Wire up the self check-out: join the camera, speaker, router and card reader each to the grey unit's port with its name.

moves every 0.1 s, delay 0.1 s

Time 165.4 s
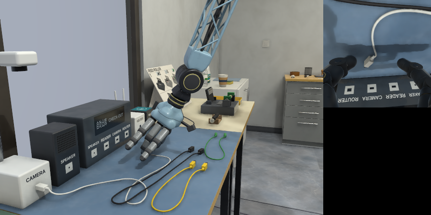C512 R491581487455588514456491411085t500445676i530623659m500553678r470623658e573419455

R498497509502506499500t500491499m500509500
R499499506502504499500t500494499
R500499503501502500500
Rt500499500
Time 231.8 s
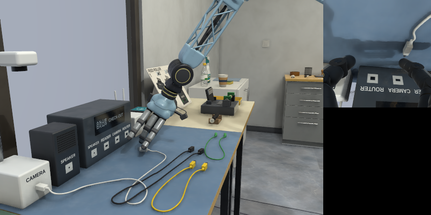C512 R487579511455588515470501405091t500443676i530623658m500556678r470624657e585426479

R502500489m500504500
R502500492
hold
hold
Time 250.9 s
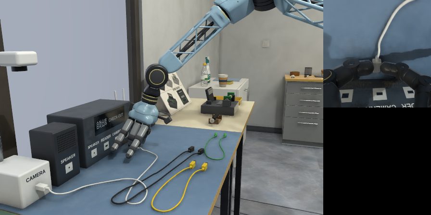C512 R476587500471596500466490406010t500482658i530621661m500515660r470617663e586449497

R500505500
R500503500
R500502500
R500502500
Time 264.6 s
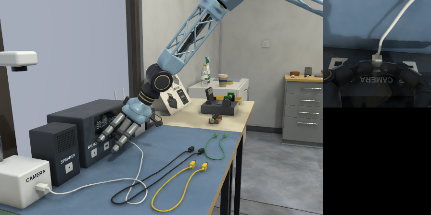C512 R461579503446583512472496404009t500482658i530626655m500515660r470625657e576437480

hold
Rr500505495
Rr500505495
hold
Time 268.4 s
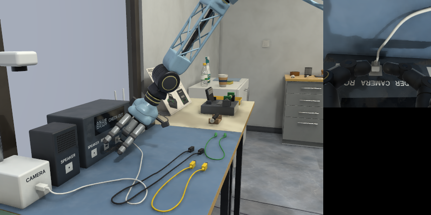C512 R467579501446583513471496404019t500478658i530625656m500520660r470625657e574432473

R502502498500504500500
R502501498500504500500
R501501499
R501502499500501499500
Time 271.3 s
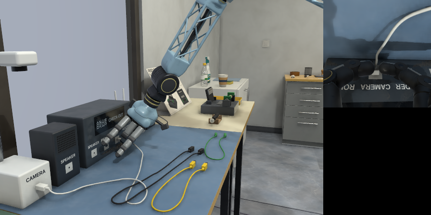C512 R467581500448584515466496406007t500484657i530622659m500514660r470625657e570431466

R497500501
R497499501
R496499501i500504496
R495499501t500500501
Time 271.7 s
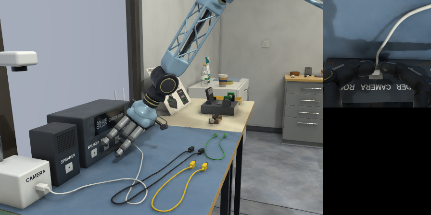C512 R467581501448584515466496406007t500484657i530622660m500514660r470624658e570432467

R494500501
R493499501t500499502
R493499501
R493500500i500504496
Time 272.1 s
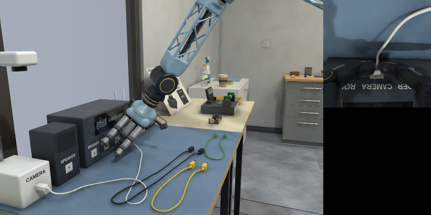C512 R466581501448584515466496406006t500485656i530622659m500514660r470624658e570432468

Rt500499503
Rt500498503
hold
Rt500497504
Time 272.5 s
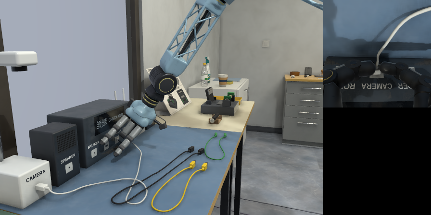C512 R466581501448584515465496406006t500485656i530622659m500514660r470624658e570433468

hold
hold
R494500501t500497504
R493500501
R492500501t500496504
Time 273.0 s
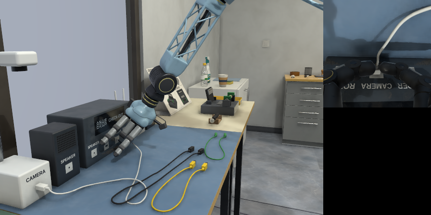C512 R466581501448584515465496406006t500485657i530622659m500515660r470624658e570432468

R491500501t500496505m500499500
Rt500495505
hold
Rt500494506
hold
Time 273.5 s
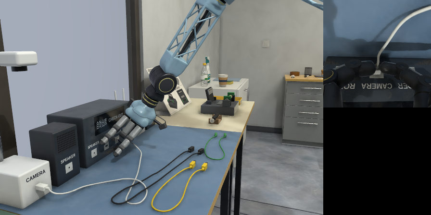C512 R466581501448584515465496406006t500485657i530622659m500515660r470624658e570433468

hold
R494500500t500493506
R496500499m500498499
R499501498t500493506
R500502498t500493506m500499500
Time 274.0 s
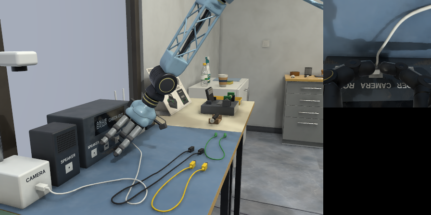C512 R466581501447584515466496406007t500484659i530622659m500513660r470624658e569432467

R500502499m500501501
Rt500496503
R499500501t500497501m500501500
Rt500498501
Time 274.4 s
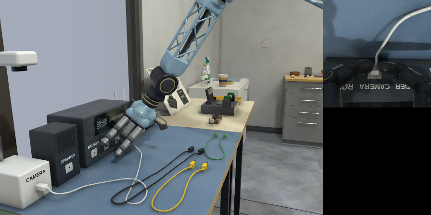C512 R466581500448584515466496406010t500481661i530622659m500514660r470624658e569432467

Rt500499500
R499500501500499500500t500497499m500503500
R499501501500497500500t500493499m500506500
R499502500500495500500t500489498m500509500
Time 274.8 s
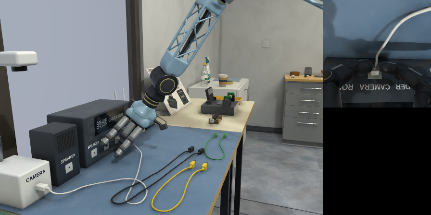C512 R466582500447584514467496406015t500479660i530622659m500516660r470624658e570432469

R500502500499492500500
R500502500499492500500t500498498
R500500503500493501500t500502499e524515536
R497500500500495501500t500503499e516513525
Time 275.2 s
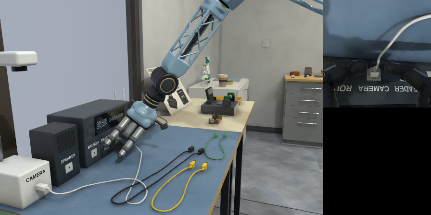C512 R466582500446584509477496403028t500472658i530622659m500523660r470624658e578437481

R497501501
R497501502t500501500
R496501501
R494501502
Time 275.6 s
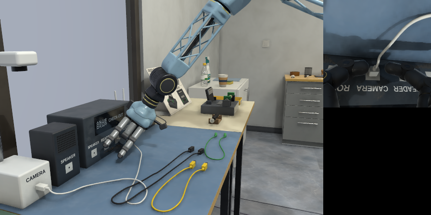C512 R464583501446584508479495402027t500474658i530622659m500523660r470624658e580440486

R494501503
R495501503
R495499502
hold
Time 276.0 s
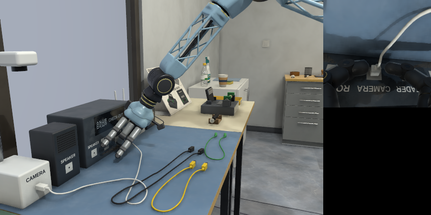C512 R462583502446584508479495402026t500474658i530622659m500523660r470624658e581443488

hold
R500501500
hold
hold
Rt500502500i500503497m500498500
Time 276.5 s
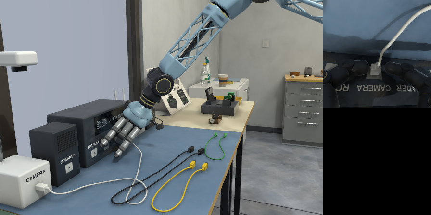C512 R462583502446584508479495402026t500474658i530622659m500523660r470624658e580443488

Rt500505500m500495500
Rm500495500
Rt500504500i500503497m500495500
Rt500500499m500499500
Rt500501499i500503498m500496498r500500499
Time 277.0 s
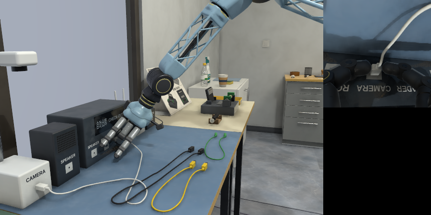C512 R462583502446584508479495402017t500478658i530621660m500518660r470624658e580443488

Rt500504498i500499500m500492496r500497503
Rt500508496i500495504m500487493r500493505
Ri500492506m500489494r500492506
Rt500507497i500492506m500490496r500492506
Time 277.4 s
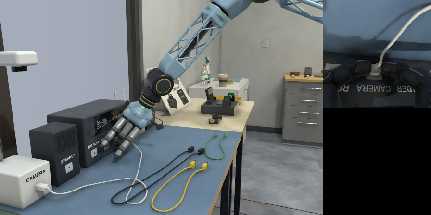C512 R462583502446584508479495402013t500479657i530619662m500515658r470618663e580443488

Rt500506497i500492506m500493497r500492505
Rt500505498i500492505m500494498r500492505
Rt500504499i500492505m500496499r500492505
Rt500503499i500492505m500497500r500492505
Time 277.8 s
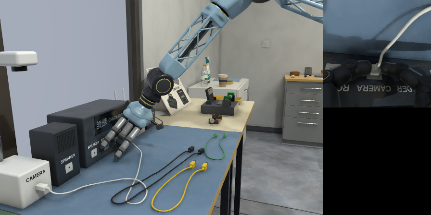C512 R462583502446584508479495402012t500479657i530610668m500515659r470609669e580443488

Rt500502499i500493504m500498500r500493504
Ri500498501m500499499r500498501
Rt500501499i500504497m500499499r500503498
Ri500509495m500499499r500507496
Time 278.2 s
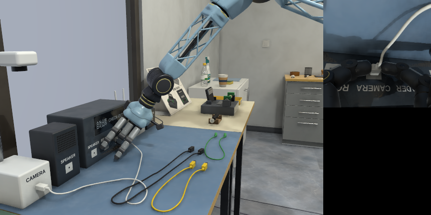C512 R462583502446584507479495402014t500479658i530602673m500516660r470604672e581443488

Ri500510494m500499500r500509494
R501499499i500509494r500509494
R502499499m500498499
R503500499i500502499r500502499
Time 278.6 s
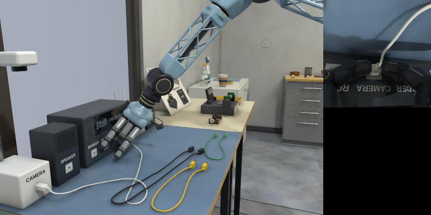C512 R462583502446584508479495402015t500479658i530613666m500517660r470613666e580443488

Rt500502500i500499500
R501500499
Rt500502499i500501499m500497499
Rt500502499i500501500
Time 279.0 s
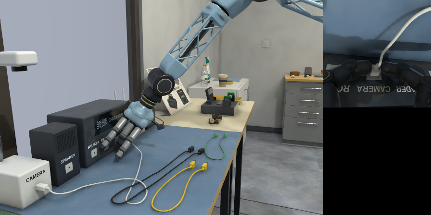C512 R463583502446584508479495402014t500479658i530613666m500516660r470614666e580442487

hold
Ri500499501m500498499r500501499
Ri500502498
Rt500501500m500499500
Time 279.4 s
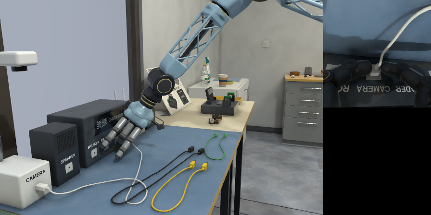C512 R462583502446584508479495402014t500479658i530614666m500516660r470614665e580442487

R500500500500499500500i500501499
R499500500t500499500i500499501m500501500r500499501
R499500501500499500500r500499501
R498500501500498500500t500498500
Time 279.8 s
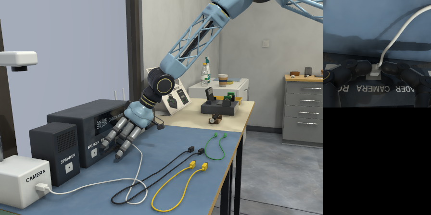C512 R462583502446584507480495402016t500478658i530615665m500517661r470615665e581443489

R497500502m500501500
R497500502500498500500t500497500m500503500
R497500500500498500500
R498500501500498500500t500499500i500502499m500503500r500502499
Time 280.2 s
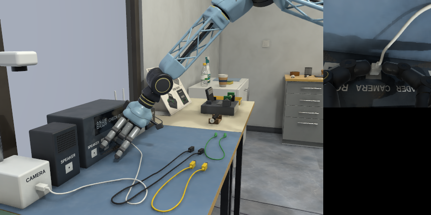C512 R461583502446584506483495402021t500476658i530615665m500520661r470614666e583446492

R498500502i500503498r500503497
R498500501500499500500i500506495r500506495
hold
hold
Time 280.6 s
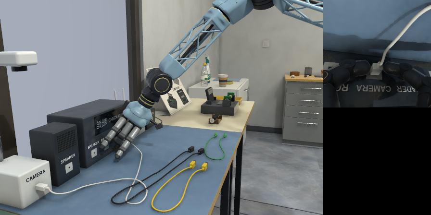C512 R461583502446584505483495401022t500477657i530618663m500521661r470619662e584448494

Rt500502500i500507494m500497499r500506495
Rt500505500m500495499
hold
Rt500501500i500502498m500498499r500501499
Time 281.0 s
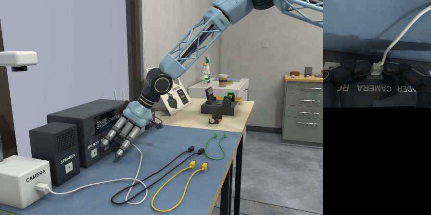C512 R461583503446584505483495402016t500479657i530624658m500518660r470624657e584447494

Rt500503498i500498502m500492496r500497503
Rt500508495i500494505m500485491r500493506
Rt500511494i500493506m500482490r500493506
Rt500510495i500492506m500485492r500492506
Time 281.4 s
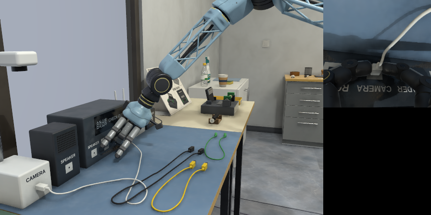C512 R461583503446584505483495402012t500480657i530620662m500515658r470619662e584448494

Rt500510496i500492506m500485493r500492506
Ri500492506m500487494r500492506
Rt500509497i500492505m500488495r500492505
Rt500508497i500492505m500489495r500492505
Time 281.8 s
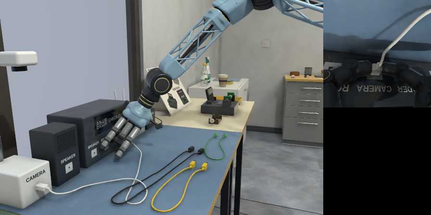C512 R461583503446584505483495401011t500481657i530612668m500515659r470611668e584448494

Rt500506497i500494504m500490496r500493504
Ri500493504m500492496r500493504
Rt500505498m500493497r500494503
Rt500504498i500497501m500494497r500494503
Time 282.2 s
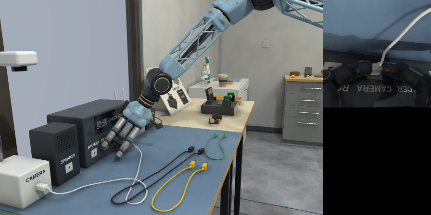C512 R461583503446584505484495401012t500481657i530603673m500516659r470603672e584448494

Ri500497501
R500500499i500497501r500495502
R501500498i500496502
R502500498i500496502r500495502
R502500498500500500500r500495502
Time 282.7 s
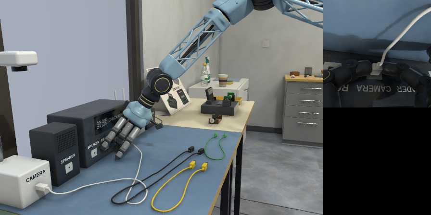C512 R461583502446584505484495401013t500480657i530598675m500516659r470600674e584448494

hold
hold
R501500500t500503499m500497499r500499501
R500500500t500501500i500501500m500499500r500501500
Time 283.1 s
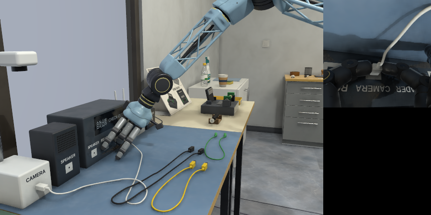C512 R461583502445584504485495401013t500480657i530595676m500516660r470597675e585448495

R499500500t500499500m500501500
R498500500
Rt500498499i500499500m500501499
Rt500498500i500499500
Rt500494500i500502499m500505499r500501499
Rt500493501i500516491m500506500r500510495
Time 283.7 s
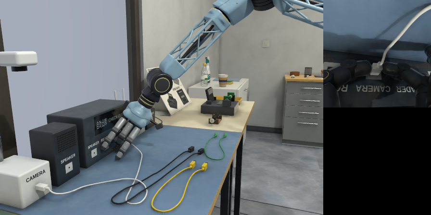C512 R461583502445584504485495401017t500478657i530595676m500518660r470598675e585448495

Rt500493501i500518490r500522486
R499499501t500494501i500516490r500521486
Ri500514490r500516488
R501499501i500511491
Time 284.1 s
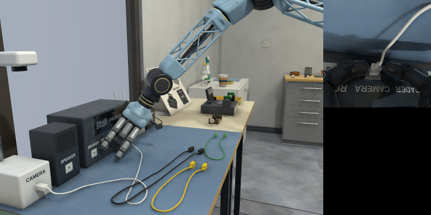C512 R461583502445584505484495401027t500473657i530612667m500523660r470616664e584448494

R505498499i500509493
R508497498t500498501r500502498
R510496496t500501500i500504496
R510497495t500503500i500502498
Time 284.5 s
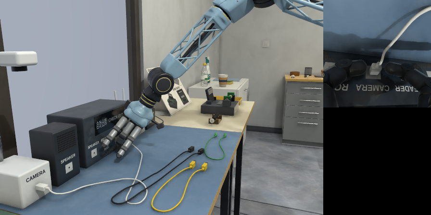C512 R463582502445584505484495401031t500470658i530623658m500524660r470624658e585444493

R509497495t500504500
R507498497
R504499498
hold
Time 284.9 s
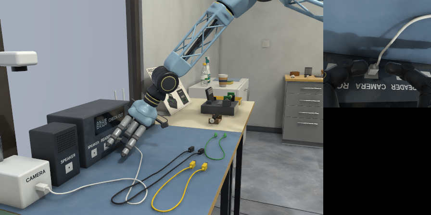C512 R466581500445584505484495401027t500473658i530625657m500524660r470624657e585441491

hold
hold
R504497498499503499500t500498500m500503500
R509492495498506499500t500494500m500506500
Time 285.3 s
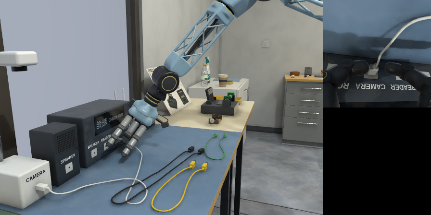C512 R466581500446584505484495401027t500474658i530625657m500524660r470624657e585441491

R514486491498510499500t500491500m500509500
R519484490497514498500t500489504m500511504
R521483489497517497500t500488509m500512509
R523485492497518498500t500489513m500512514
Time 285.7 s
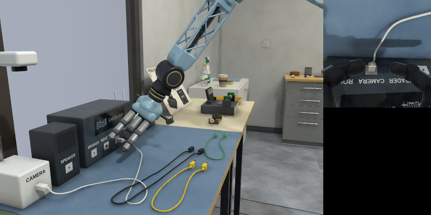C512 R474575496449585511465491407051t500463662i530625657m500536664r470624657e580426474

R520489494497517499500t500488514m500509513
R518493496498517499500t500488510m500510509
R518495498499517499500t500488505m500510504
R517495497499518499500t500489502m500511502
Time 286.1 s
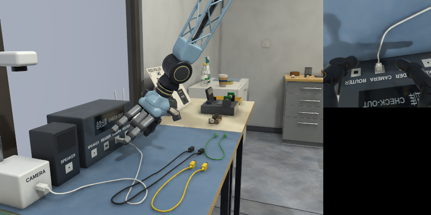C512 R482572495453586519444488418079t500448676i530625657m500550677r470624657e574417453

R518496497499519499500t500489500m500511501
R518496500499519499500m500508500
R517497499499519499500m500505500
R516497499499519500500
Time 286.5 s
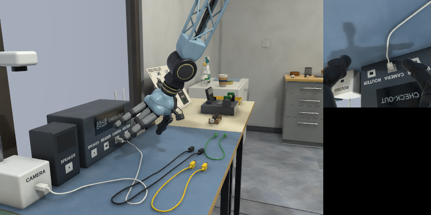C512 R489570495459587529425486436101t500437676i530625657m500561678r470624657e569414437

R516498500500520500500
R516497500500519500500
R516498500500519499500
R516498502500519499500
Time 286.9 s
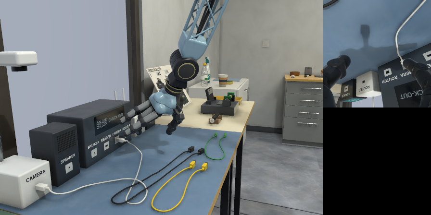C512 R496569495467587537411484458102t500437676i530625657m500561678r470624657e566413424

R515499501500520499500
R515500500500519500500
R515500501500519500500
R515502502500519500500
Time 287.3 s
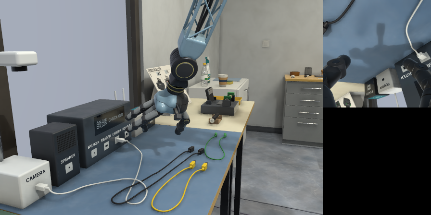C512 R502568496477587543403484481102t500437676i530625657m500561678r470624657e563414416

R515502502500519499500e489510477
R515503502500519500500
R514504502500519500500
R514506504501519500500
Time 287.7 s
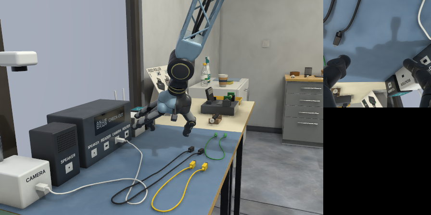C512 R509569497490587548402483511102t500437676i530625657m500561678r470624657e559418406

R513507505501519500500
R513507504501519501500
R513507505501518501500
R513508505501517500500
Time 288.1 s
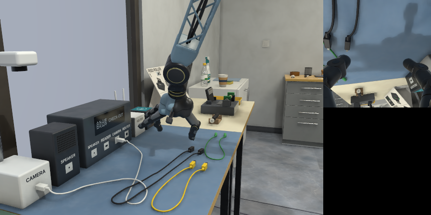C512 R514572499502587549409482536102t500437676i530625657m500561678r470624657e554424402

R510506505501514500500
R507505503500511500500
R505503502500507500500
hold
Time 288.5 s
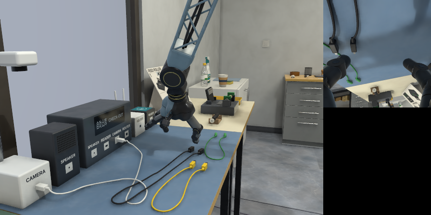C512 R518574500510587549416481550102t500437676i530625657m500561678r470624657e551428401

hold
hold
R500502500
R499505500
R499507500
